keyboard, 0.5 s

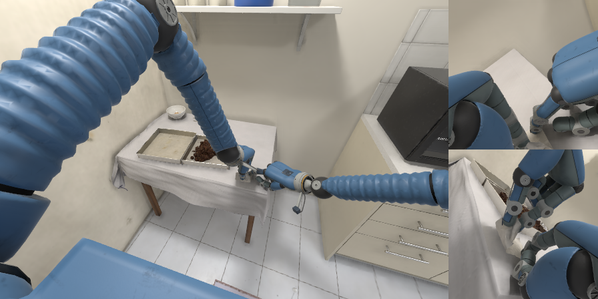R 223 744 609, -13 93 36, -61 -36 70, 0, tips 56 124 151, 50 176 194, 9 64 103, -19 60 95. L 96 669 618, 2 100 7, -38 7 -92, 0, tips 26 -62 199, 30 -85 201, 11 -72 101, -19 -69 90. Camera 1478, 0 64 77, 100 0 0

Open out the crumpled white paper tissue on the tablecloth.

R> index 0 -1 0 L> d10 f9 w31 k16 e3 j5
